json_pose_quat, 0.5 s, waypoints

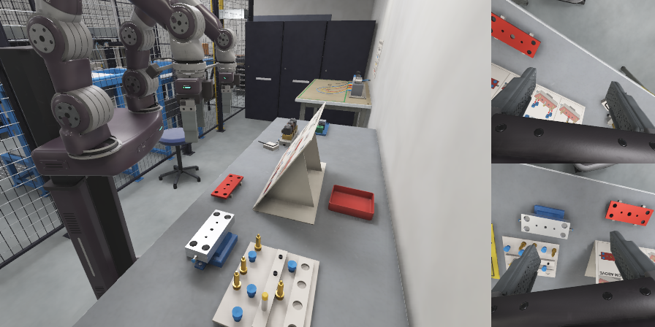R 342 -234 1145, 0 0 -100, 0 100 0, 94. L 394 125 1109, 0 0 -100, 0 100 0, 94. Base. Camera 465 -806 1353, 0 89 -47, 100 0 0
{"right": {"position": [0.342, -0.234, 1.145], "rotation": [0.000, 0.000, -1.000, -0.001], "gripper": 0.094}, "left": {"position": [0.394, 0.125, 1.109], "rotation": [0.001, 0.000, -1.000, -0.001], "gripper": 0.094}, "base": [0.000, 0.000, 0.000]}

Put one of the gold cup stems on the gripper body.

{"right": {"position": [0.343, -0.232, 1.146], "rotation": [0.002, 0.000, -1.000, 0.000]}, "left": {"position": [0.395, 0.127, 1.109], "rotation": [0.002, 0.000, -1.000, 0.000]}, "base": [0.090, 0.039, 0.141]}
